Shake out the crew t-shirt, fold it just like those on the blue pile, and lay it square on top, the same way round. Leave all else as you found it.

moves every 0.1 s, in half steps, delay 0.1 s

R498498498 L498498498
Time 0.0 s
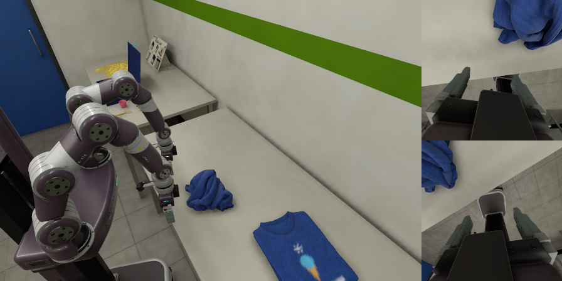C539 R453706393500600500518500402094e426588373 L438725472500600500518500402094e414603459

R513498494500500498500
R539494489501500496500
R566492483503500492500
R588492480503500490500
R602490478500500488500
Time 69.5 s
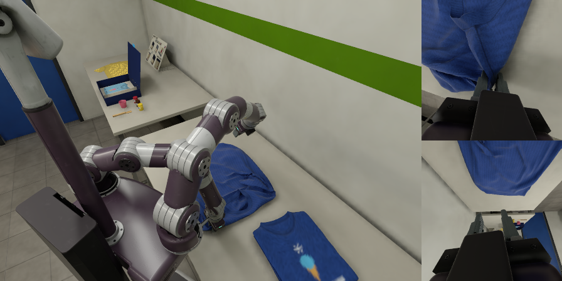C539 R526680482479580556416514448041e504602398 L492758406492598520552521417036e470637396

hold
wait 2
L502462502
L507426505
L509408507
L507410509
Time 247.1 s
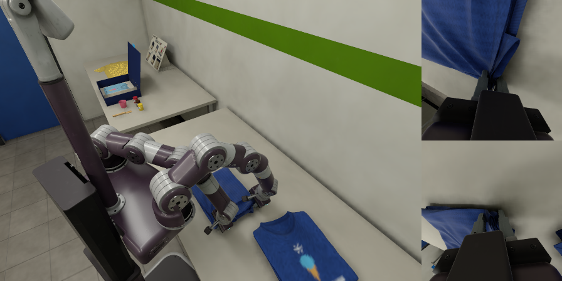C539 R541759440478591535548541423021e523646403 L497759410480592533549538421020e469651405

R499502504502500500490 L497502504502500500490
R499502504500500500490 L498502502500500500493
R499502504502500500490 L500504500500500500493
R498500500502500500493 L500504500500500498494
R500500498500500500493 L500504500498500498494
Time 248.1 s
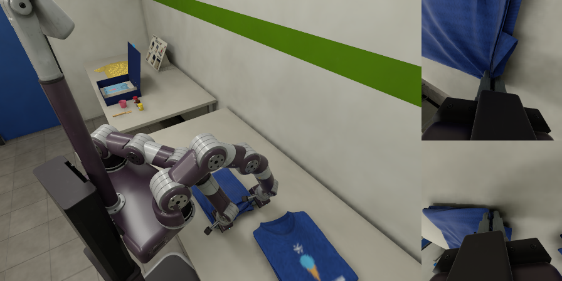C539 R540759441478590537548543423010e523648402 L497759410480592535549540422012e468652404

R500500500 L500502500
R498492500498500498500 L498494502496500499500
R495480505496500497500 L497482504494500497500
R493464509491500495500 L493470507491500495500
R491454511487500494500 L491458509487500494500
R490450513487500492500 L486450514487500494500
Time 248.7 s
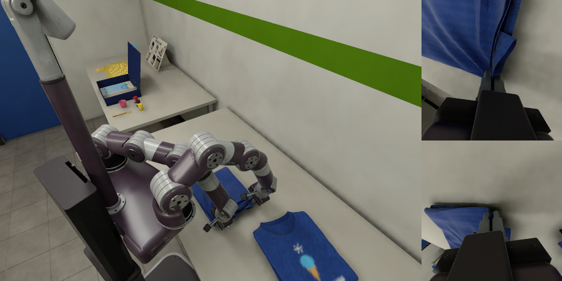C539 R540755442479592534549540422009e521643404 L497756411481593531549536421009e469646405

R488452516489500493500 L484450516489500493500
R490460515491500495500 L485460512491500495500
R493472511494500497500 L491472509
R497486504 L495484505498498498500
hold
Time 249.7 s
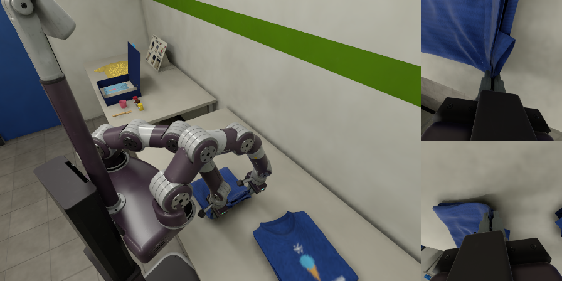C539 R538745446485596525550529419009e517631409 L494745415487597522551526418009e468629410

R496496501 L496496503
R495486505498500498500 L493486507498500498500
R489474512496500497500 L490472515
R487460520494500497500 L483454524496500497500
R483450524494500497500 L480442529494500497500
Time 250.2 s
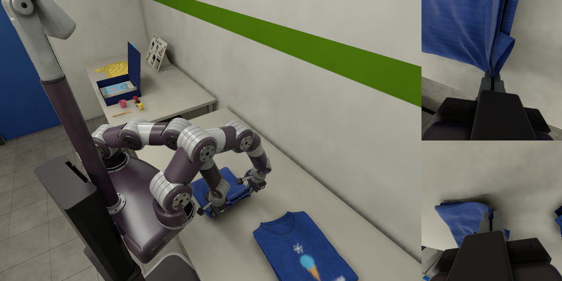C539 R537742447486596524551528418009e516628410 L493742416487597521551525418009e467625412

R483444524493500495500 L480436529494500497500
R483442522491498495500 L481436527494500497500
R487440520491498495500 L485436520494500497500
R490436515491500495500 L486434516494498497500
R495432509491500495500 L491432509494500497500
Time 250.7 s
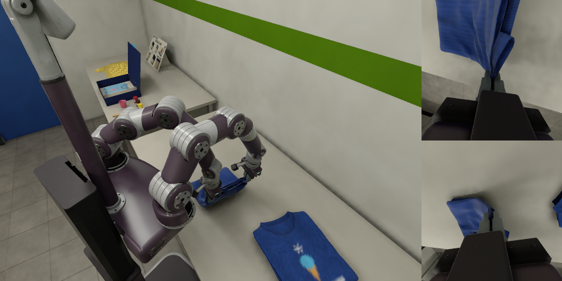C539 R534728453490598517552520417009e509616413 L489726423491598515552517416009e461608419

R496430501491500495500 L496428503494500497500
R497430496492500497500 L498428498494500497500
R499432494492500497500 L499430496494500497495
R501432494491500495500 L499430496494500499500
R501434492491500495500 L499430496496500499500
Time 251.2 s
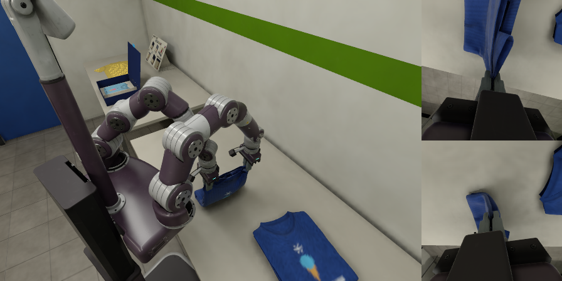C539 R533710454494599511552512416009e504604411 L488708424495599509553510416009e452593423

R503432492491500495500 L499430494494500497500
R503430492492500497500 L499428494494500497500
R503430492494500497500 L499428494494500497500
R503430492494500497500 L499428494496500497500
R505430491494500497500 L501430492496500497500
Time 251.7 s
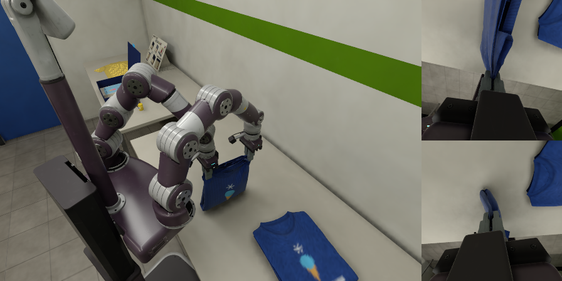C539 R535693452498600505553505415009e499594407 L489689423498600504553505415009e441583425

R503434492494500497500 L501434492496500499500
R503444492e493472491 L501448494496500499500e484490504
R501460492496498499500e497474496 L501464496e484490504
R499480494 L500480498498498498500e492494503
hold
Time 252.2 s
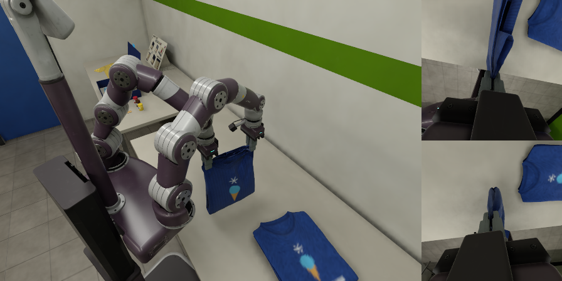C539 R536678449500600501553501415009e496587404 L490675421500600501553501415009e433578426

hold
hold
hold
hold
hold
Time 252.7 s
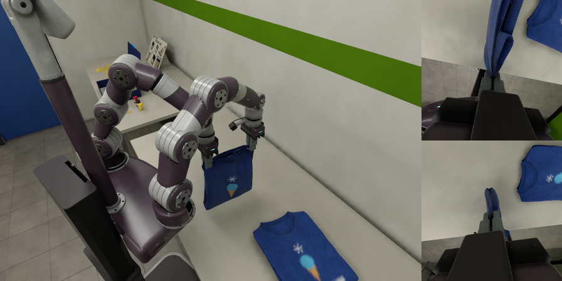C539 R536677449500600500553500415009e496586404 L490674421500600500553500415009e433577426

hold
hold
hold
hold
hold
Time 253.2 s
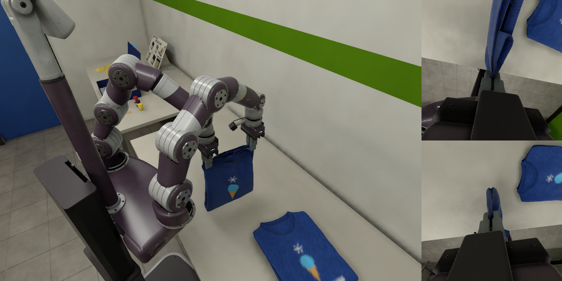C539 R536677449500600500553500415009e496586404 L490674421500600500553500415009e433577426

hold
hold
R498494500 L498494500
R498480500e500484500 L498482500e500484500
R496464501e500466500 L496464501e500466500
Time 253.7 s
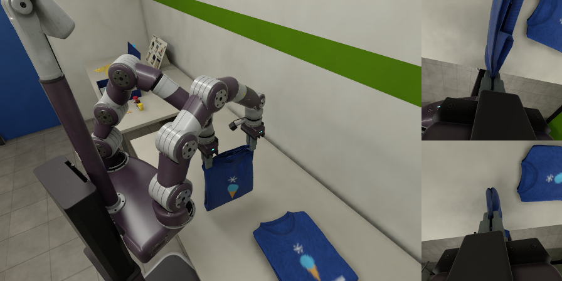C539 R536677449500600500553500415009e496586404 L490674421500600500553500415009e433577426

R496452499e500456500 L496452499e500454500
R496450499e500454500 L496450499e500454500
R498454498e502456502 L498456498e502456500
R498470500e503468504 L498470500e504468499
R498486500
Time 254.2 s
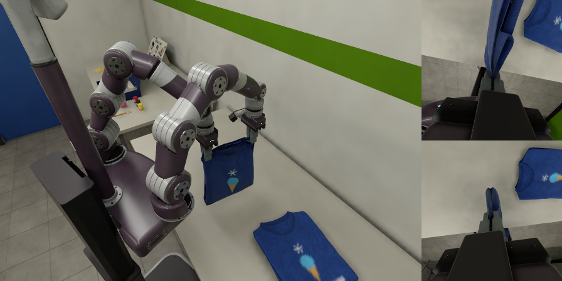C539 R536666449500600500553500415009e495576404 L490663421500600500553500415009e433567426

hold
hold
hold
hold
L496496499 B500499500
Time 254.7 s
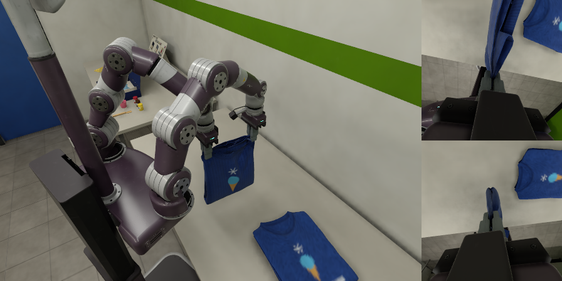C539 R536665449500600500553500415009e496574404 L490662421500600500553500415009e433565426

B500495500
B500487499
B499477499
B499467498
B499459498
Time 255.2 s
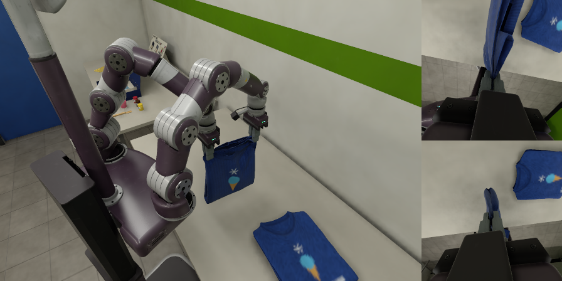C539 R539665447500600499553499415009e499574401 L493661419501600500553499415009e437565423

B498452497
B498446497
R498498498 B498441497
B498437497
B498434496
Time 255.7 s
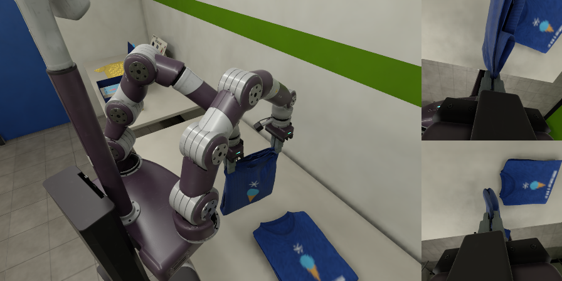C539 R559665427500600500552500415009e519574382 L513661400500600500552500415009e456565405

B498432496
B497432496
B497434497
B498437497
B498441497
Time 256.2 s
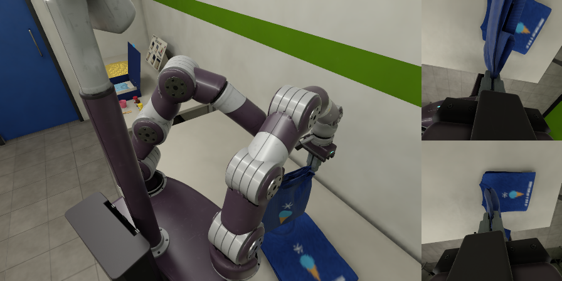C539 R586665401500600500551500414009e544574357 L540662374500600500551500414009e482565381

B498447497
B499453497
B499460498
B499468498
B499478499
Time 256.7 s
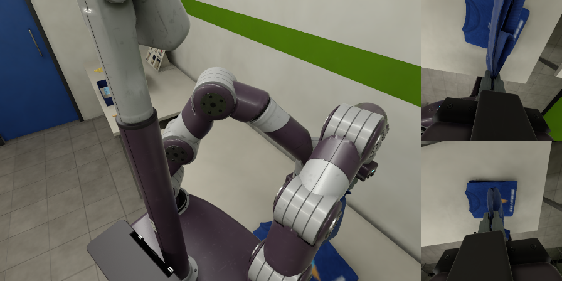C539 R606665382500600500550500414009e564574338 L559661355500600500550500414009e502565363

B500487499
hold
hold
hold
hold
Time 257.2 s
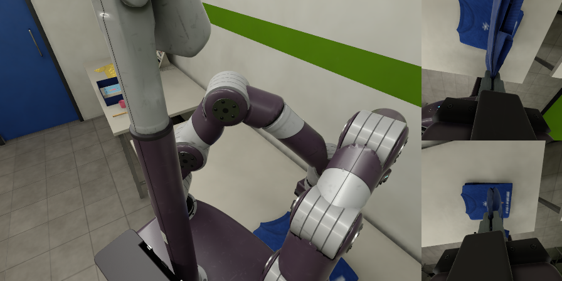C539 R611665377500600500550500413009e569574334 L564661351500600500550500414009e507565358

hold
hold
hold
hold
hold
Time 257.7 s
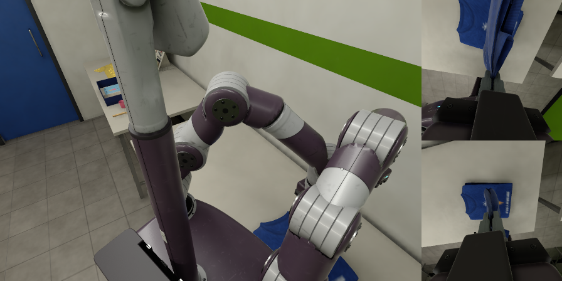C539 R611665377500600500550500413009e569574333 L564661350500600500550500414009e507565358

hold
hold
R501502490 L501502492498502498500
R503506479498502498500 L502504484
R508510471496504497500 L503508475496504499500
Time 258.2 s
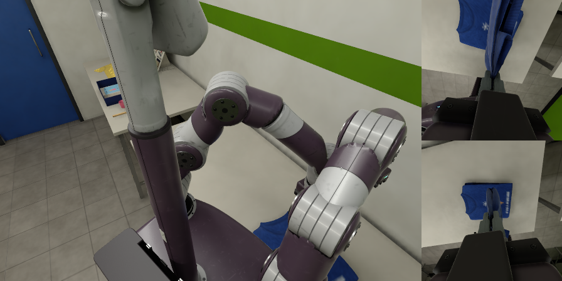C539 R611665376500600500550500413009e569574333 L564662350501600500550499413009e507565358

R509512464494506497500 L504510471494504497500
R511512460492506497500 L508510469493504495500
R511512460494504497500 L510510468493506495500
R511510460493504495500 L508510469494506497500
R509510458493506495500 L508512469492504497500
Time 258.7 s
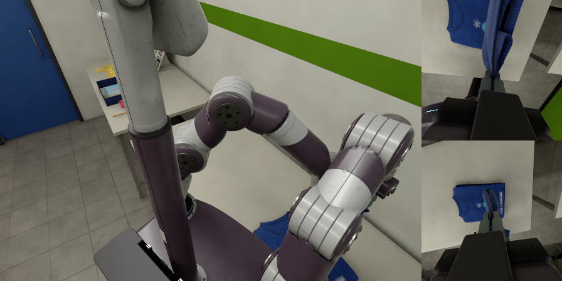C539 R614669367502600495547495412009e570574331 L567665343503600495546495412009e510567356

R509512458491506495500 L508512469492504497500
R511512460492504497500 L506512469493506495500
R513512462494504497500 L506510469493506495500
R511512462494506497500 L506510469493506495500
R511512462493506495500 L508510469494504497500
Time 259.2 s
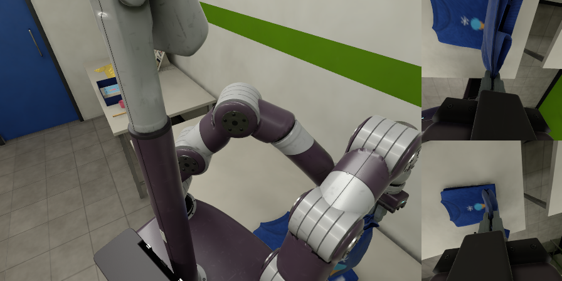C539 R618672358504599490543489410009e572574328 L569668336505599490543489410009e513569353

R511510464493504495500 L506512469494504497500
R508508471494504497500 L505508475494504497500
R503504479 L502504484496504497500
L499500492
R498498498
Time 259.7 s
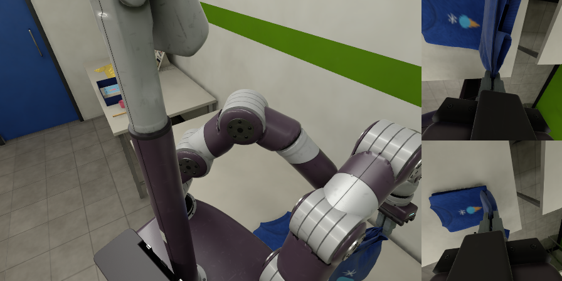C539 R621676349506599484538483409009e574575327 L572671328507599485539483409009e515571351

hold
hold
hold
hold
hold
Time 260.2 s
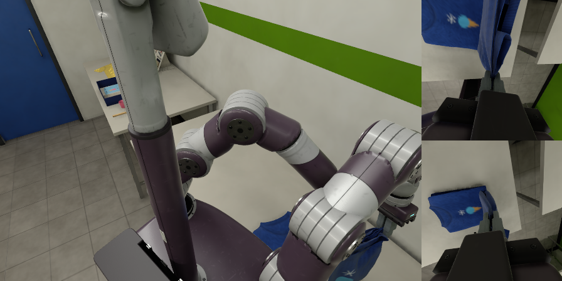C539 R621676348506599484539483409009e574575327 L572671328507599484538483409009e515571351

R496510503 L494510503
R495524507 L495524505
R493540511 L493540509
R492550515 L490550513
R489550522500500498500 L485550522
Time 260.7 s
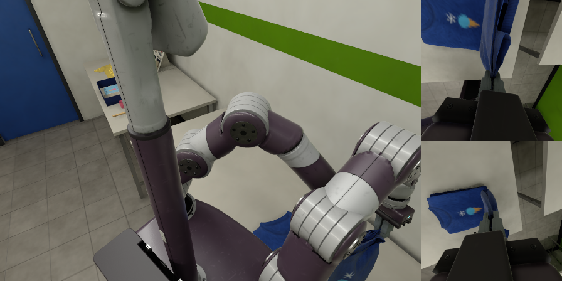C539 R621681350506599484538483409009e576578329 L571676329507599484538483409009e517573351

R484542528 L482546531
R480538533 L481540537
R480536535 L479538539
R481536537 L479540541
R479536539 L480540543
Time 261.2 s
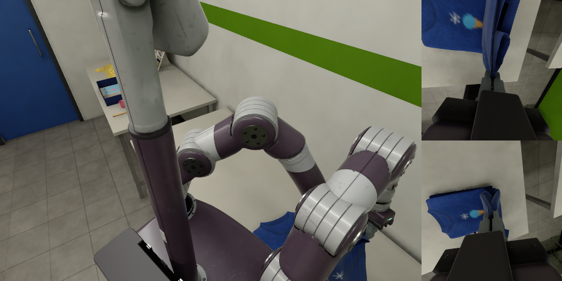C539 R618693357507598483538482409009e578585336 L568689337507598484538482409009e522577354

R479534539 L480538543
R481534539 L479534541
R481536537 L479536541
R480538535 L479538539
R482536535 L479540539
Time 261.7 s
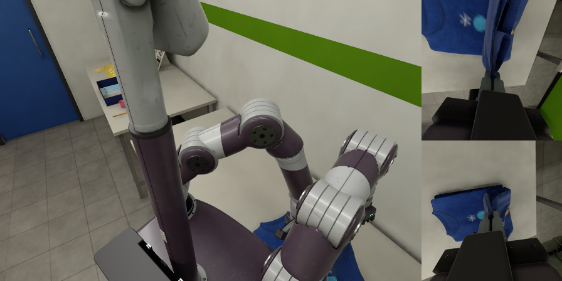C539 R613703367507598483538482409009e578593345 L563699348507598484538483409009e526582359

R483534537 L479540537
R481536539 L481540537
R481536537 L481540537
R481536537 L481540539
R483536537 L481540539
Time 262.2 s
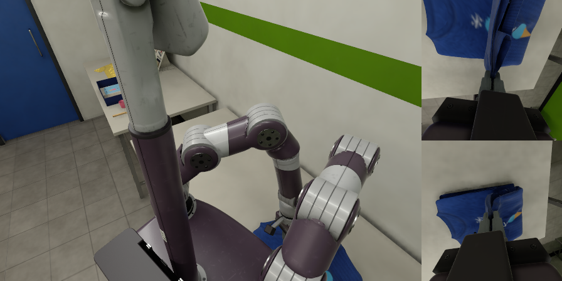C539 R609713377507598483538482409009e578603352 L559711358507598484538483409009e529589366

R483538537 L481540539
R483538537 L481540539
R481538537 L481540539
R482538535 L481540539
R484536534 L481540539
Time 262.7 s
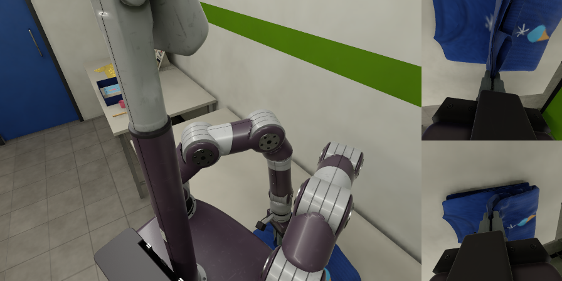C539 R605724387507598483538482409009e576614360 L554722368507598484538482409009e530599374

R486536534 L481540539
R487536536 L483542537
R484536534 L484544534
R487536536 L484544532
R486538534 L482542533
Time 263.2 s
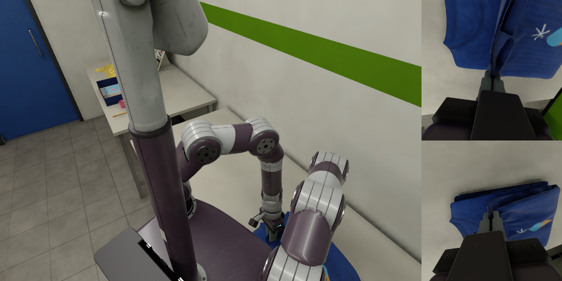C539 R601734396507598483538482409009e574626365 L550733378507598484538482409009e529609383

R487530526 L487530526
R490520517 L490520517
R495508509 L495510509
hold
L498498498
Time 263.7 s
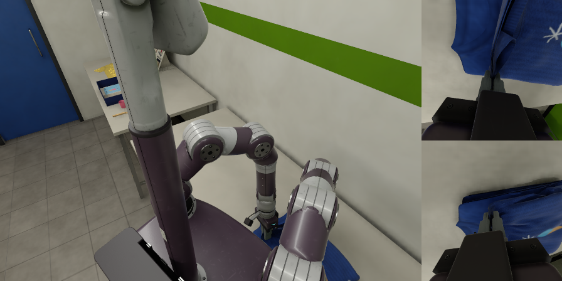C539 R599741403507598484538482409009e572636368 L548741384507598484538482409009e528617387

hold
hold
hold
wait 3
R496498503 L497500504
R495498509 L495500511
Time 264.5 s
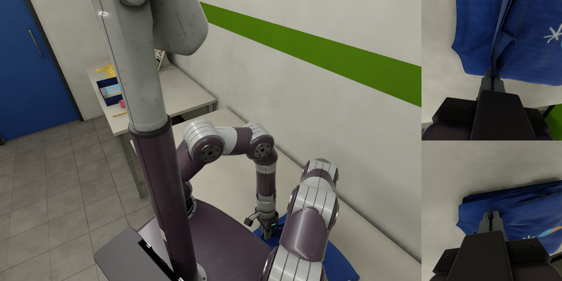C539 R599741403507598484538482409009e572636368 L547741384507598484538483409009e528617387

R494502515 L494502515
R492504519 L492504517
R492506519 L492508517
R494508515 L492510515
R495508509 L493510509
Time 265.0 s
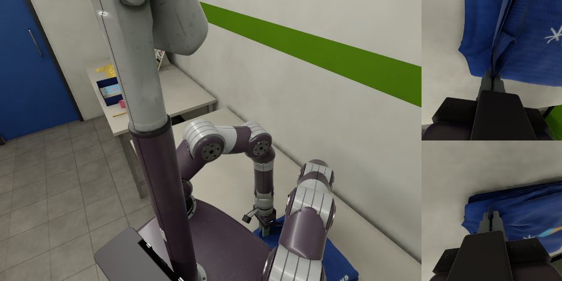C539 R597743407507598483538482409009e570640369 L546743389507598484538482409009e527618391

R497506504 L497506504
R498502502 L498502502
L498500500
hold
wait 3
R498498498508500503523 L498500498508500503523
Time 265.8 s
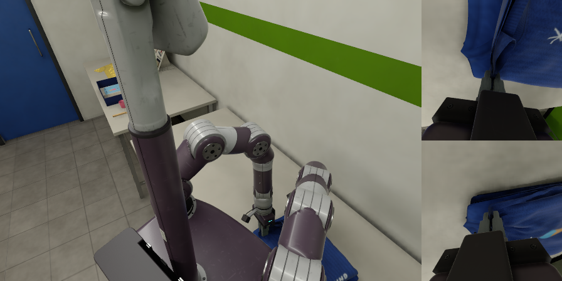C539 R597744408507598484538482409009e570643369 L546744390507598484538483409009e527620392

R498498498517500508500 L498498498517500508500
R500498498523500509500 L500498498521500509500
R500498498521500509500 L500498500521500509500
R498498498513500506500 L498500500515500506500
R498498500
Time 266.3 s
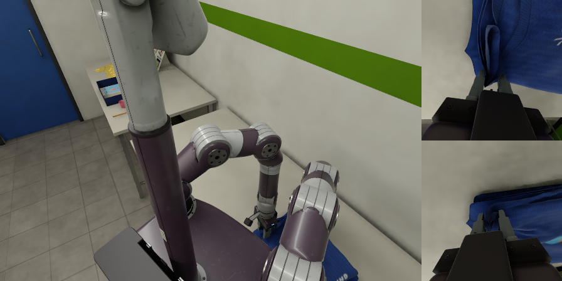C539 R597744408501600498539497408032e573637367 L546744390501600497539497408032e535618388

hold
hold
hold
hold
hold
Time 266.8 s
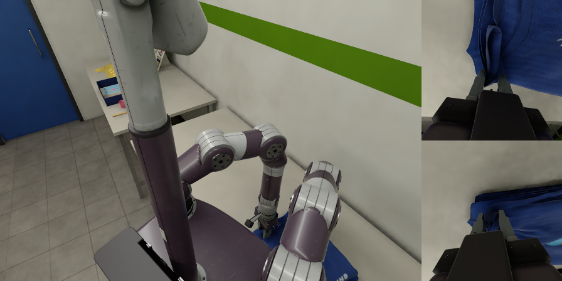C539 R597744408500600499539499408032e573636366 L546744391500600500539500408032e537618387

R499498496 L497498496
hold
L498498498
hold
hold
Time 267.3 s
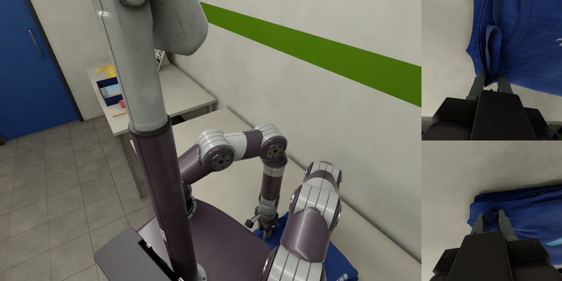C539 R597744408500600499539499408032e574636366 L546744390500600500539500408032e537618387

hold
hold
R493494511502500500500 L493498509
R487492524504500501500 L489498522
R481492539506500503500 L483498537
R476494548508500503500 L476498546
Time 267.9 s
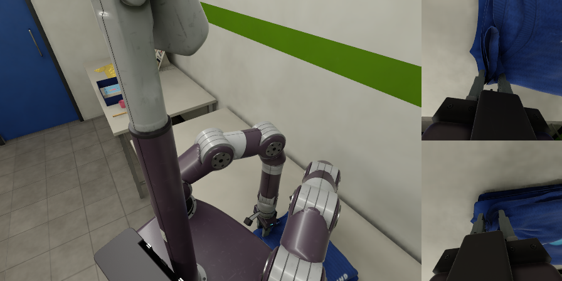C539 R596744411499600501539501408032e573637367 L545744393500600500539500408032e536618389

R475498552510500503500 L474500550
R477496552513500504500 L474498548
R482482543511500505500 L477482537
R488464530508500503500 L477466527
R492452515506500503500 L484454514
